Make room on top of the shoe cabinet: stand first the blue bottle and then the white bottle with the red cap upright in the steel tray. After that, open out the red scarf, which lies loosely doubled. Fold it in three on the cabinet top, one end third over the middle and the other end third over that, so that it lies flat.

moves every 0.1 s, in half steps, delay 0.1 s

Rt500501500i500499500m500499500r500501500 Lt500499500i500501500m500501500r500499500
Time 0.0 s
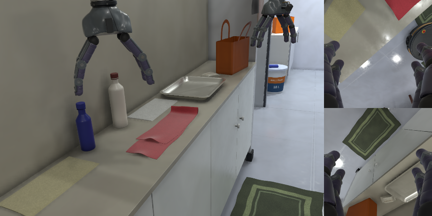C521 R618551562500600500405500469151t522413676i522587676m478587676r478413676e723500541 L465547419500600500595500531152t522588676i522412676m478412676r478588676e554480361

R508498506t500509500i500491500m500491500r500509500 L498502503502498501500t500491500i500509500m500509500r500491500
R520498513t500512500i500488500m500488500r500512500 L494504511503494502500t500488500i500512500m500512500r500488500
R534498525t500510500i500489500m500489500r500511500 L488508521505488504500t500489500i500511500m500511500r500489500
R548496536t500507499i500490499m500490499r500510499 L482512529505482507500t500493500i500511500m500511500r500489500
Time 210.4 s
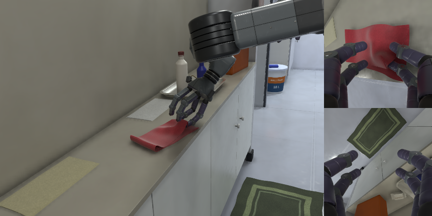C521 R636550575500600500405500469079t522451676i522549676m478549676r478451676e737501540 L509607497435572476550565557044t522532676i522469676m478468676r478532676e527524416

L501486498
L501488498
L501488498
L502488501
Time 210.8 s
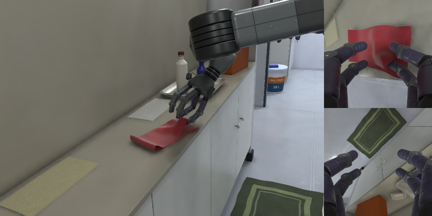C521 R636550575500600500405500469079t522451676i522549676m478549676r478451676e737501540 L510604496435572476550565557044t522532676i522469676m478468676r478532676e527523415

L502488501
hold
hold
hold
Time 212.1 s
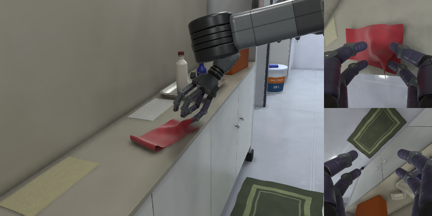C521 R636550575500600500405500469079t522451676i522549676m478549676r478451676e737501540 L514604499435572476550565557044t522532676i522469676m478468676r478532676e528524418

L509508505
L510508503
L510506503
L511506506
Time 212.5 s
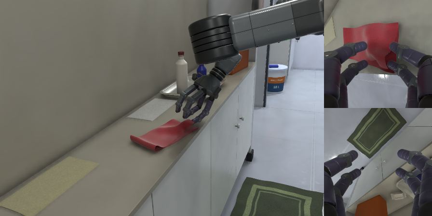C521 R636550575500600500405500469079t522451676i522549676m478549676r478451676e737501540 L516606500435572476550565557044t522532676i522469676m478468676r478532676e528526420

L509504507
L511502509
L514500511
L514500511
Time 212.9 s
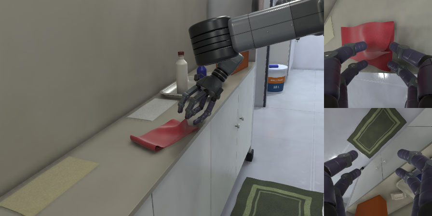C521 R636550575500600500405500469079t522451676i522549676m478549676r478451676e737501540 L518607501434572476550565557044t522532676i522469676m478468676r478532676e528527422

L513500510e502500517
L513502510
L513500510
hold
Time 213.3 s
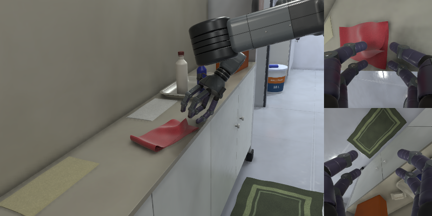C521 R636550575500600500405500469079t522451676i522549676m478549676r478451676e737501540 L521607504435572476550565557044t522532676i522469676m478468676r478532676e529528425

hold
L500500500
hold
hold
L498500503498504499500
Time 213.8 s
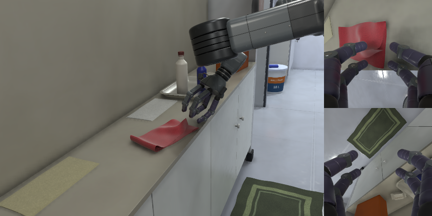C521 R636550575500600500405500469079t522451676i522549676m478549676r478451676e737501540 L522608504435572476550565557044t522532676i522469676m478468676r478532676e529528426

L495498506497508498500
L490498510494514498500
L484498513492520497500
L481498518491526495500
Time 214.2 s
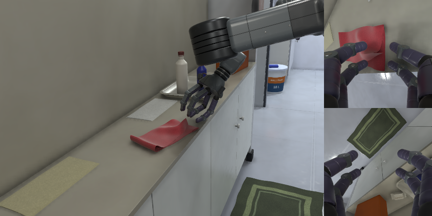C521 R636550575500600500405500469079t522451676i522549676m478549676r478451676e737501540 L521607506434572478555566552044t522532676i522469676m478468676r478532676e529528425

L478496521491528495500
L481496518491526495500
L483498515492522497500
L487500510495516496500
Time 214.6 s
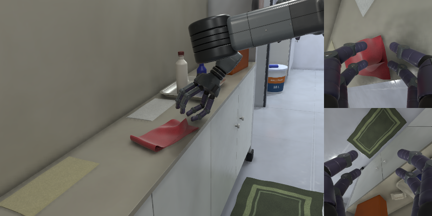C521 R636550575500600500405500469079t522451676i522549676m478549676r478451676e737501540 L516607510433573486565567535044t522532676i522469676m478468676r478532676e528526424

L489500504497510498500
L488504498
L488506493
L489506491
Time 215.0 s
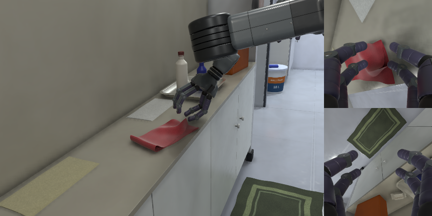C521 R636550575500600500405500469079t522451676i522549676m478549676r478451676e737501540 L513608511433574489569567527044t522532676i522469676m478468676r478532676e528525422

L489504494
L489502494
L491500493
L492500494
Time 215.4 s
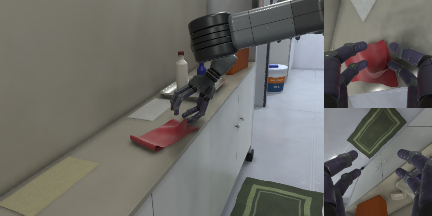C521 R636550575500600500405500469079t522451676i522549676m478549676r478451676e737501540 L511608510433574489569567527044t522532676i522469676m478468676r478532676e528525421

L491500495
L491500495
L491500495
L491500495
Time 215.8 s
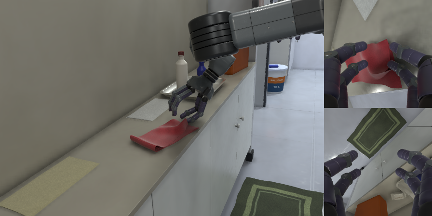C521 R636550575500600500405500469079t522451676i522549676m478549676r478451676e737501540 L509609509433574489569567528044t522532676i522469676m478468676r478532676e528524419

L492498494
L492498494
L492498494
L492496497
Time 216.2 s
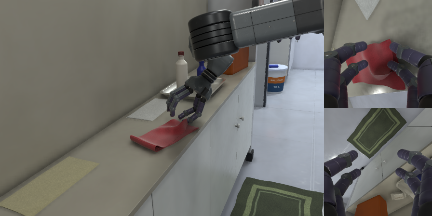C521 R636550575500600500405500469079t522451676i522549676m478549676r478451676e737501540 L507608508433574489569567528044t522532676i522469676m478468676r478532676e527523418

L497492498
L498490499
L500488500
L500488500
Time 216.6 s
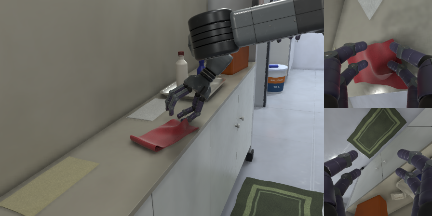C521 R636550575500600500405500469079t522451676i522549676m478549676r478451676e737501540 L506607507433574489569567527044t522532676i522469676m478468676r478532676e527522417

L498490499
L498490499
L498490499
hold
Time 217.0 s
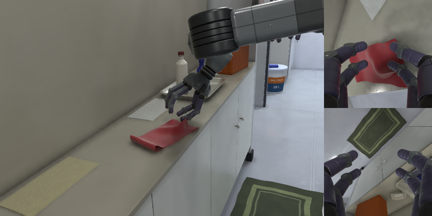C521 R636550575500600500405500469079t522451676i522549676m478549676r478451676e737501540 L506605507433574489569567528044t522532676i522469676m478468676r478532676e527522416

L501498498
hold
hold
L504500495
L507498491
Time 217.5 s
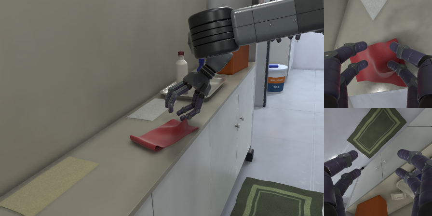C521 R636550575500600500405500469079t522451676i522549676m478549676r478451676e737501540 L506604507433574489569567528044t522532676i522469676m478468676r478532676e527521416

L510498487
L510498487
L509500489
L509500492
